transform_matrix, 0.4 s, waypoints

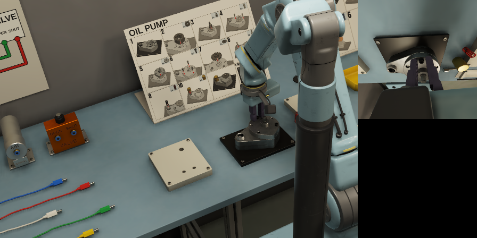R 474 -21 70, 0 0 -100, 16 -99 0, 16. Camera -518 540 972, 75 -25 -61, -40 -91 -12
matrix: 0.988 0.155 0.003 0.474 0.155 -0.988 -0.001 -0.021 0.002 0.001 -1.000 0.070; gripper: 0.016

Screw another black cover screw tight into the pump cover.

matrix: 0.491 0.871 0.006 0.467 0.871 -0.491 -0.007 -0.025 -0.003 0.008 -1.000 0.071
